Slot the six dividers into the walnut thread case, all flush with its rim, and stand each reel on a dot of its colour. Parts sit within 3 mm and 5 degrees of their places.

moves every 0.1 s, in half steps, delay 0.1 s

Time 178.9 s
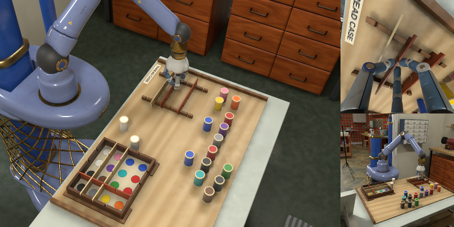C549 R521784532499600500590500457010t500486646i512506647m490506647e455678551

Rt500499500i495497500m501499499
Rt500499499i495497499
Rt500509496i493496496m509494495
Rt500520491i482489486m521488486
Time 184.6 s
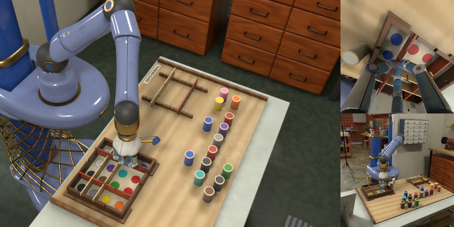C549 R480781435499600502457501410000t500490646i505504646m496504646e471681505

hold
hold
hold
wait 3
R497502501500498500500
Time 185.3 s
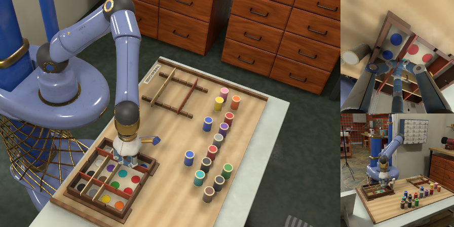C549 R480781435499600502457501410000t500490646i505504646m496504646e471681505

R497504501500496500500
hold
R500502500500502500500
R500502500500506500500
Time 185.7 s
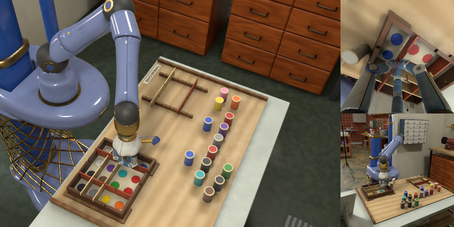C549 R480782435499600501458501409000t500490646i505504646m496504646e471681505

hold
R498502499500502500500
R500502500500500500500
R501504498500498500500
